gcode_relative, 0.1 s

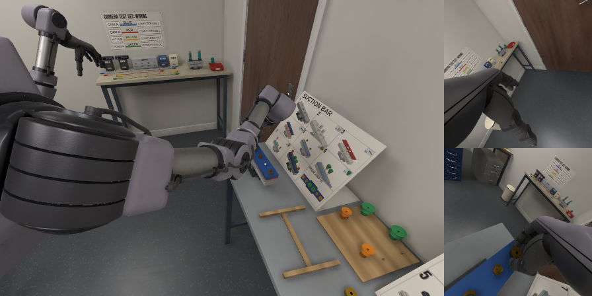R 665 -282 103, 0 0 -100, 50 86 0, 22, tips 15 28 124, 22 65 125, 5 65 125, -11 40 66, -27 38 60. L 592 425 346, 0 0 -100, -100 0 0, 96, tips 15 12 123, 26 -105 124, 5 -106 125, -16 -106 122, -40 -102 103. Base. Camera -51 -409 623, 74 27 -62, 35 -94 1

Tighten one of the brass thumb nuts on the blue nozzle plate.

T1 G91 G1 X0.2 Y-0.1 Z-0.3 A-0.3 B0.0 C-10.4 S17.1
T1 M100 (thumb) 0.5 3.5 -1.4
T1 M100 (index) -0.6 -3.5 -0.8
T1 M100 (middle) 0.0 -2.3 -1.1
T1 M100 (ring) 0.1 0.0 -1.1
